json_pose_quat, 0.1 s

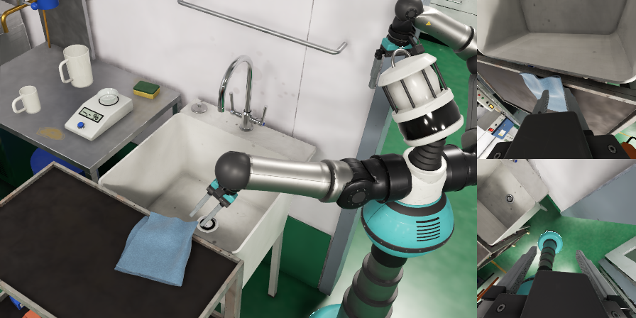R 334 -61 1287, 0 0 -100, 0 -100 0, 80. L 231 513 944, -1 60 -80, -62 -63 -46, 31. Camera -708 677 2072, 70 -21 -68, -24 -97 4
{"right": {"position": [0.334, -0.061, 1.287], "rotation": [0.000, -1.000, 0.001, -0.001], "gripper": 0.080}, "left": {"position": [0.231, 0.513, 0.944], "rotation": [0.294, -0.897, 0.311, 0.109], "gripper": 0.031}}

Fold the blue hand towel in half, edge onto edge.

{"left": {"position": [0.239, 0.507, 0.955], "rotation": [0.326, -0.899, 0.280, 0.090]}}
